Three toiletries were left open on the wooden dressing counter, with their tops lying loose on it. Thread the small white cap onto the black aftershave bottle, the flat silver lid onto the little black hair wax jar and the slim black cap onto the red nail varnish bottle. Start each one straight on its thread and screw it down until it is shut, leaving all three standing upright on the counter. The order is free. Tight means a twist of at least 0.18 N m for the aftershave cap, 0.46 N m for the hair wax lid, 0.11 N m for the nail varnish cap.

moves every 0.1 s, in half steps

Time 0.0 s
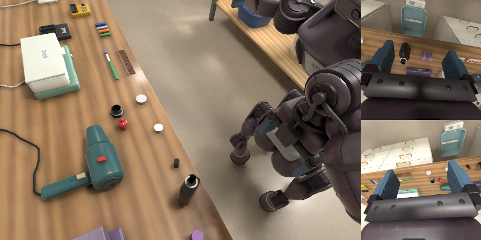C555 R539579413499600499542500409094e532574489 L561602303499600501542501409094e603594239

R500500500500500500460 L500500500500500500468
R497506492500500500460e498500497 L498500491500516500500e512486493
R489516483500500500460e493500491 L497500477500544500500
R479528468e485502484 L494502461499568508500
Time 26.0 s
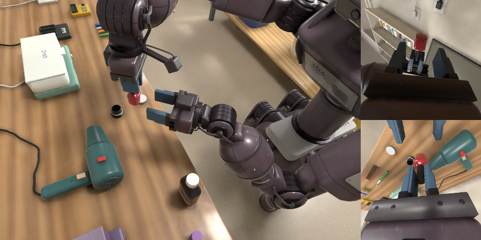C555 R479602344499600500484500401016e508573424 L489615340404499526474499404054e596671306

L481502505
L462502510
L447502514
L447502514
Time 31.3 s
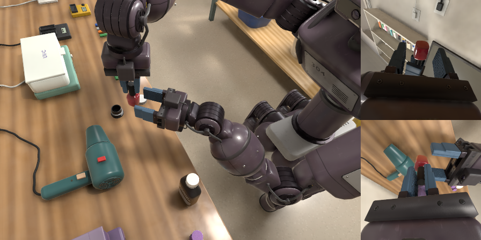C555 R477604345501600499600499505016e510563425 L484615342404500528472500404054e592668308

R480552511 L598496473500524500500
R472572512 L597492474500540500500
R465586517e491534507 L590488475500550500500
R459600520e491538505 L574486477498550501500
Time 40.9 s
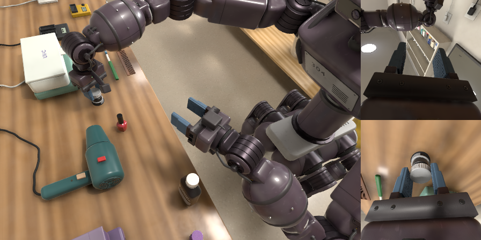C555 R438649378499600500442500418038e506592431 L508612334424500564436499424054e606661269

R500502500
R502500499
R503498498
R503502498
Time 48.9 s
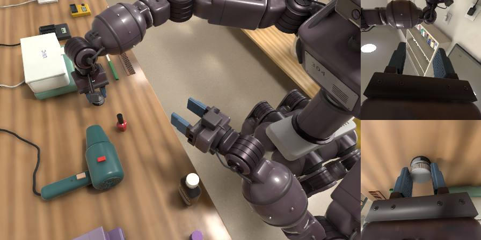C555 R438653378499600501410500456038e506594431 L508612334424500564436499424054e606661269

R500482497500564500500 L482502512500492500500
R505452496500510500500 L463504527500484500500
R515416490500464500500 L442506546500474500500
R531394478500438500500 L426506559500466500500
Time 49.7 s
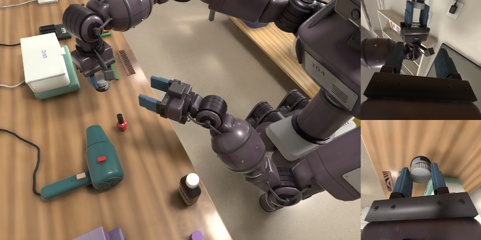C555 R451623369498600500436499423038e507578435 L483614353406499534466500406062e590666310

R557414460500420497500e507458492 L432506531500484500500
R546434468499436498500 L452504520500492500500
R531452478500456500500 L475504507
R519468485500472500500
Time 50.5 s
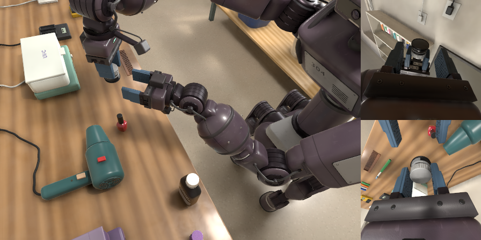C555 R461606361499600500484500401038e508571433 L472615358404499526474499404062e585662321

hold
hold
hold
L482500504
L464500506
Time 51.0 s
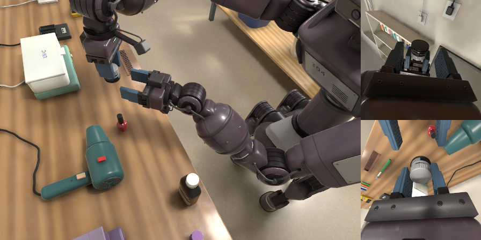C555 R462606361499600500484500401038e508571433 L470615359404499526474499404062e584662321

L447500511
L446502512
L452500513
L463500511500500500460
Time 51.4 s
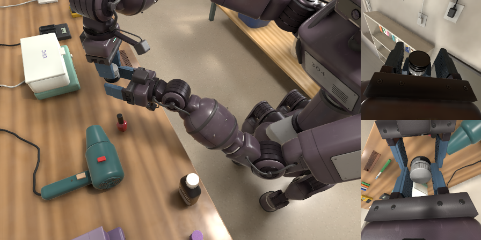C555 R461606361499600500484500401038e508571433 L460615361404499526474499404062e578655323

L479500506500500500460
L493500501500500500460
hold
L500500500500500500460
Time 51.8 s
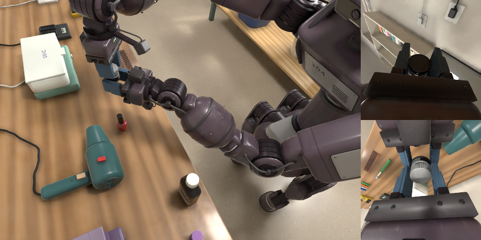C555 R461606361499600500484500401038e508571433 L458615362404499526474499404040e576653324

L500500500500500500490
R500500500500506500500 L500500500500500500490
R500500500500542500500 L500500500500500500490
R500502500500582500500
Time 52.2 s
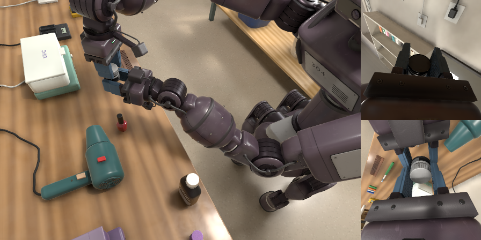C555 R461606361499600500466500406038e508571433 L458615362404499527473500404040e576653324

R500502500500606500500
R500502500500612500500e503490500
R498500501500612500500
R498500501500612500500
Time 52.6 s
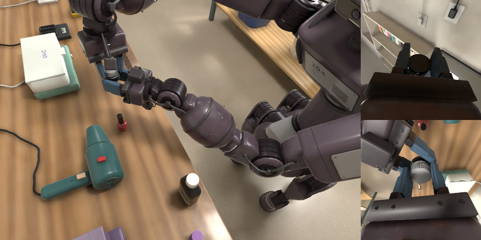C555 R461606362500600501410500456038e509569433 L458615362404499527473500404040e576653324

R498502501500610500500
R497502500500610500500
R497500500501610502500e504490502 L503498500500500500500
R499500498501612502500
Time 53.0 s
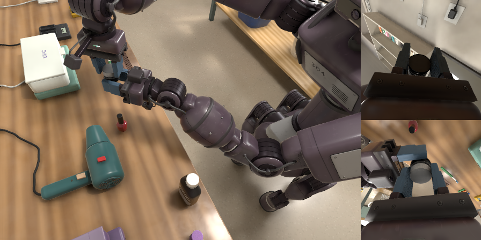C555 R461606361501600501405500531038e509569433 L458615362404500526474500404040e576653324

R497500500500612503500 L503498500
R497502500500612503500
R497502502500612503500e504488502
R498500501501612502500
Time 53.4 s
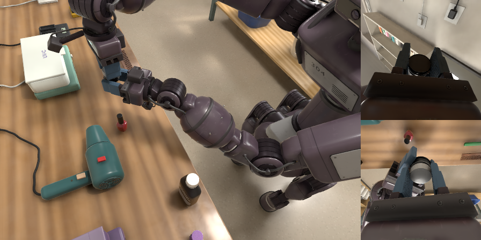C555 R461607361501600501455500589038e509567433 L458615362404500527473500404040e576653324

R497500502501610502500
R497504502501610502500
R494504502501612502500
R497502502500612503500e504484502
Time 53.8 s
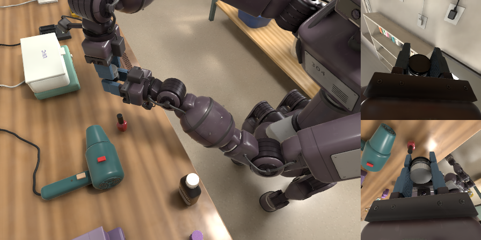C555 R461607361502600500530499595038e510566433 L458616362404500527473500404040e576652324

R498498504500612503500
R500500503501610502500
R497502502501608502500
R497502502501602502500
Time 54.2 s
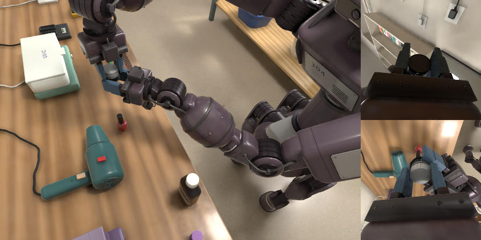C555 R461607361501600499587499549038e511563433 L458615362404500527473499404040e576652324

R500500503501594502500
R500500503500580500500
R500502503500550500500
hold
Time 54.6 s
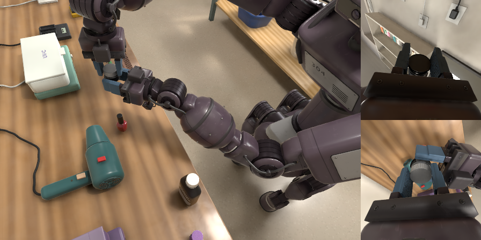C555 R461607362501600499600499507038e511562433 L458615362404500528472499404040e576652323

R498500501501508502500
R498500501
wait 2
L500500497500496500523
hold
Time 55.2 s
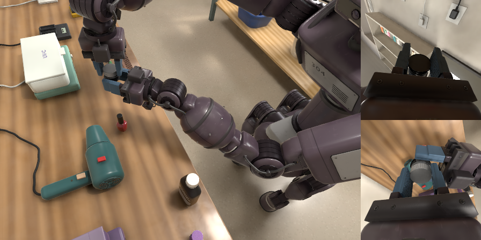C555 R461607362501600499600499506038e511562433 L458615362404500528472499404039e576652323

hold
hold
hold
hold
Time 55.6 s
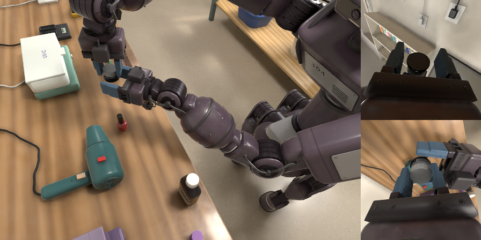C555 R461607362500600500600500504038e511562433 L458615362404500527473499404063e576653323

L500500500
hold
L513500497
L535500493
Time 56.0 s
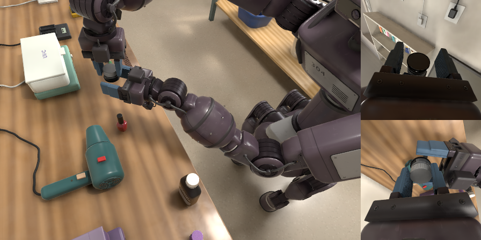C555 R461607362500600500600500504038e511562433 L459615362404500527473499404063e577653324

L564498490500504500500
L592496493500510500500
R495508504 L608494511500526500500
R487522510 L612490538500546500500
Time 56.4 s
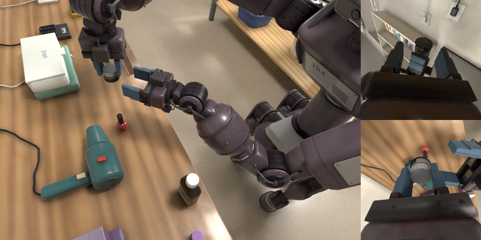C555 R461607362500600500600500504038e511562433 L476614361406500534466500406063e585663317

R474544518 L594488553500556500500
R463564527e492526503 L571492554500552500500
R454580532e491534502 L543494538500538500500
R446594535e489546499 L519496518
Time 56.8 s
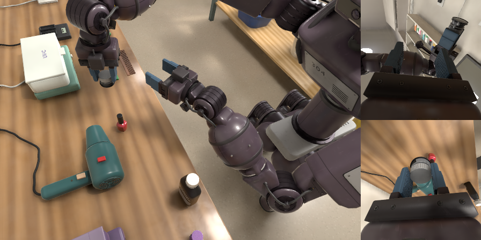C555 R454619367501600500600499504038e509567434 L491613370422500562438500422063e586661300

R441602539e487556493
R440606540e487560490
R445594536498500501500e490556487
R455580530e492552483
